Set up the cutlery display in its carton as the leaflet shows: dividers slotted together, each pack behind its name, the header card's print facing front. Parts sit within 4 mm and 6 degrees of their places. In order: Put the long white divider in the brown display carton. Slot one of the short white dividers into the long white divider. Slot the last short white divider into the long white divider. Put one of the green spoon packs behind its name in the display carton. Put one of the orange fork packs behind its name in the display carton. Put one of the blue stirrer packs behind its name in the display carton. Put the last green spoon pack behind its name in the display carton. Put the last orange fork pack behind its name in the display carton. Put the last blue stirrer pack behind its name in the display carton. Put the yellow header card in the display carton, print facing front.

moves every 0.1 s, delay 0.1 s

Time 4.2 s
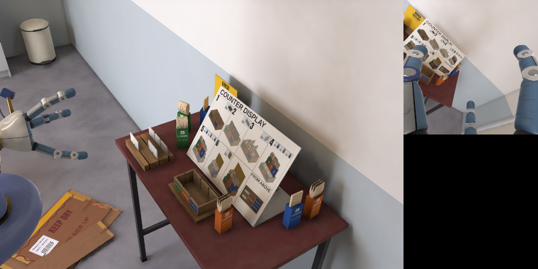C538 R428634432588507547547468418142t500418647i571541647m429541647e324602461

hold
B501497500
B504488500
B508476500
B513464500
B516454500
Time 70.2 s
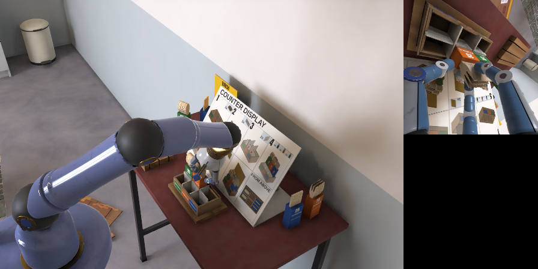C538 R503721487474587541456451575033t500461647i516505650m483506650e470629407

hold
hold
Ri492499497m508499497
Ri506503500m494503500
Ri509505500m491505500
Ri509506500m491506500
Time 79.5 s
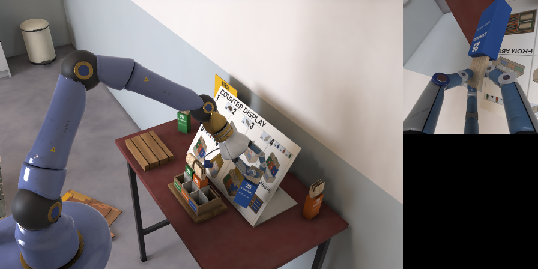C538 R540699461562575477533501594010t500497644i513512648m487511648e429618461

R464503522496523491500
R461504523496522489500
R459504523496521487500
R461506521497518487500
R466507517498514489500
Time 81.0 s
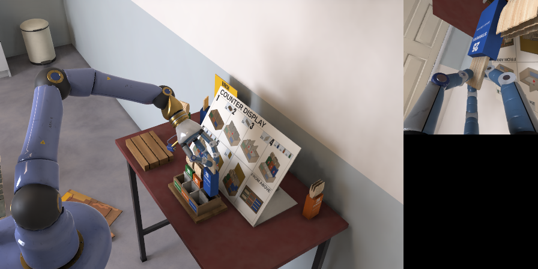C538 R508704477560555442574489566010t500497644i513512648m487511648e400643486

R498501500501497500500
hold
hold
hold
R500502500
R499504500
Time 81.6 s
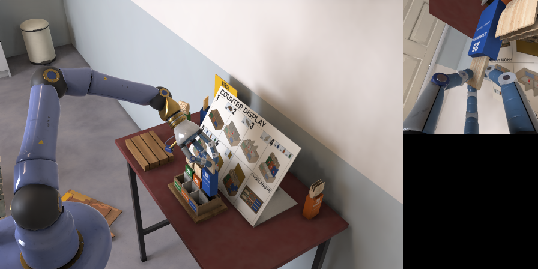C538 R508705477562556445572488569010t500497644i513513648m487511648e397642486

R500506500
R499508500
R498507501
R495506502
R496506501
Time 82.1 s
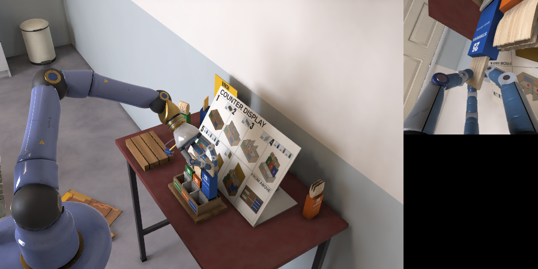C538 R507708477562556445572488569010t500497644i513512648m487511648e397644486

R498507500e498507503
R500505500
R500502500
hold
hold
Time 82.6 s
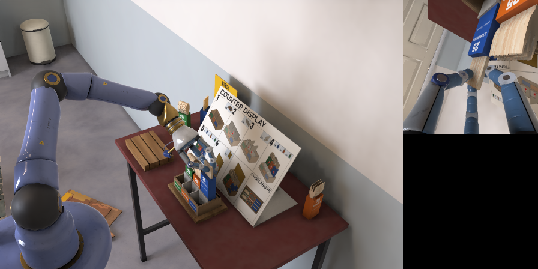C538 R506710478562556445572488569010t500497644i513513648m487511648e396646487

R500510499
R501520499
R501524500
R500525501t500508494i501492498m502494498
R500522500t500511491i509490500m504490496
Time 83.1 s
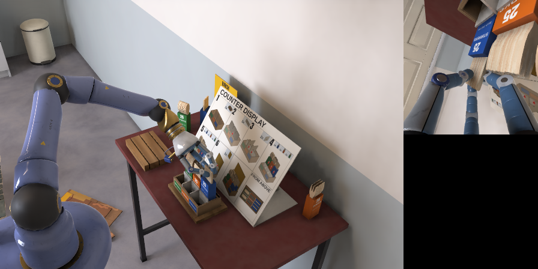C538 R506716478562556445572487568007t500497644i501513644m486511648e397649489

R501518500t500514489i518496505m506486495
R501516499t500518487i518496505m509482492
Rt500521486i519496506m509480492
Rt500520486i519497507m509480491
hold
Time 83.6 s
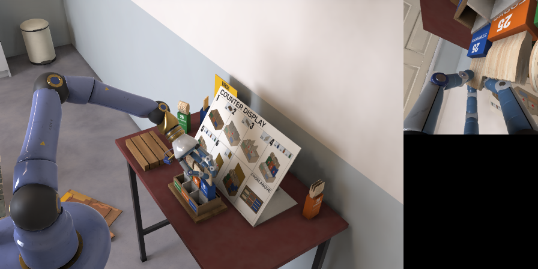C538 R506719478562559448572485568010t500498643i494517642m485512648e398648488

R502512500
R502506500
R502501500
R501500500
Ri515493503m503492498
Ri515493502m505487497
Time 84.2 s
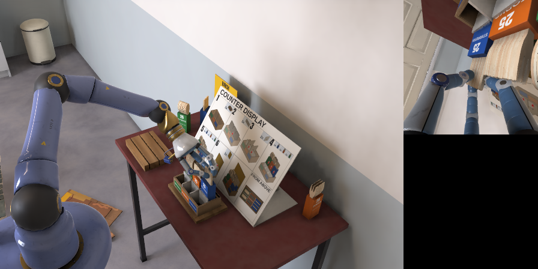C538 R506718478561559448572486568009t500498643i499517645m486512648e398647488

R501504500i515493501m506482495
Ri515493501m507481494
Ri515493502m508480493
R499502500502500502500i512492503m509480492
R499502500509500506500
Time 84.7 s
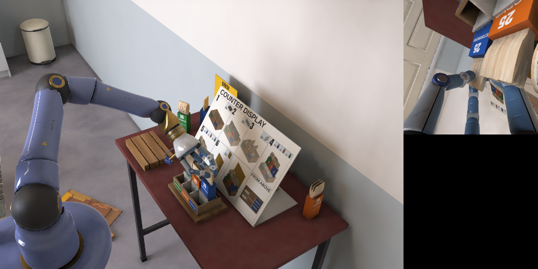C538 R507718478561557446572487568010t500500642i510518645m487514648e398649489

R499503499512499508500
R499504499514499509500
R500503499514500509500i494484498m502487497
R500503499515500509500i494483497m504482495
R500503499515500509500m507481493
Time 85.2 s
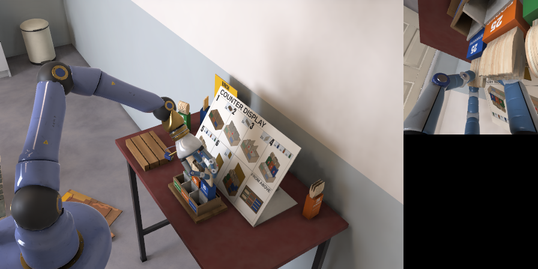C538 R506720478553574459574483565013t500500642i518516649m487515648e405635482

R500503499515500509500m509480492
R500504500515499509500i495485496
R500504499514499509500m509480492
R499502499509500506500
R499501500504500503500
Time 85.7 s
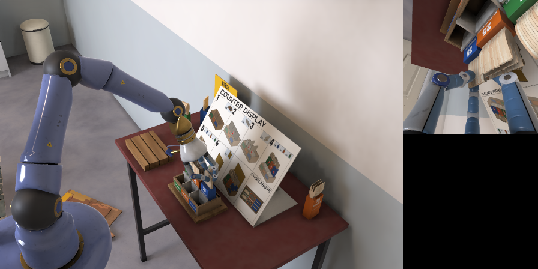C538 R507722478541589480577479561011t500500642i516515650m488515648e416622470

hold
hold
Rt500490503i511497499m493504500
Rt500488501i514493498m492505499
Rt500490499i514492498m493504499
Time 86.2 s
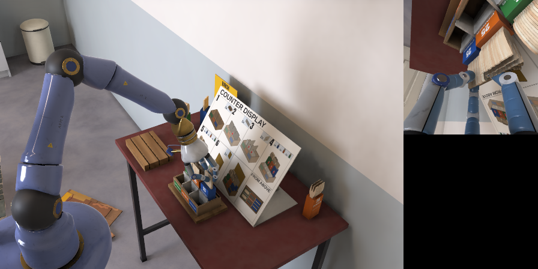C538 R507722478539590483577478560013t500499642i517515650m487515647e418621468

Rt500490499i514493497m494504500
Rt500491502i506495497m500500501
Rt500496503i498498496m502499501
Rt500500503i486501497
hold
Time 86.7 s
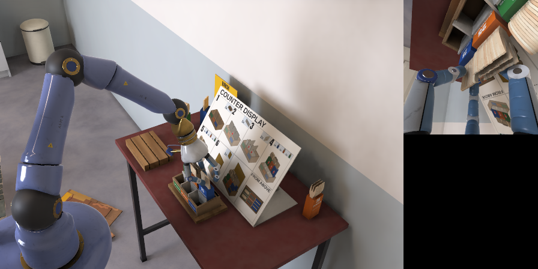C538 R506722478538591483577478560034t500482644i530508646m481519648e418621468

Rt500502500i491500498
Rt500501500i495499498
hold
hold
R502493501t500488501i507504504m494496499
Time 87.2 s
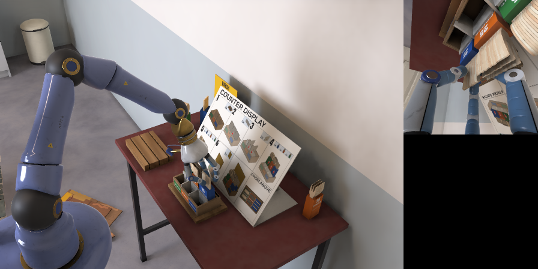C538 R506722478538591483577479560024t500485645i517510643m483518648e418620468

R503484502t500482502i514508505m489499499
R502475502t500479501i521512504m485502499
R500471501i517509501m488505500
R499477502i507503500e493493494
R499485506501500500500i499499499e494497498
